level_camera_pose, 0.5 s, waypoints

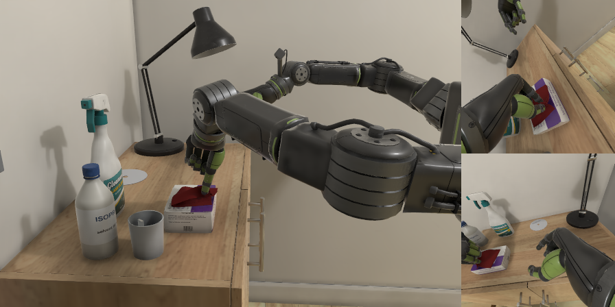R 22 251 1001, -30 67 -69, -91 2 41, 25, tips 15 19 124, 15 75 125, 7 43 74, -10 40 66, -22 40 59. L -52 320 749, -21 98 -1, 1 -1 -100, 0, tips 15 -37 125, 16 -53 126, 6 -43 74, -10 -40 66, -21 -39 60. Camera 405, 0 32 95, 100 0 0
R506563500470567431409502541025t500500500i500500500m500500500r500500500l500500500 L487580437479598499501499400000t500500500i500500500m500500500r500500500l500500500

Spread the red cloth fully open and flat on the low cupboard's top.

L487576437t502485495i503515494m500500495r500500495l501499495
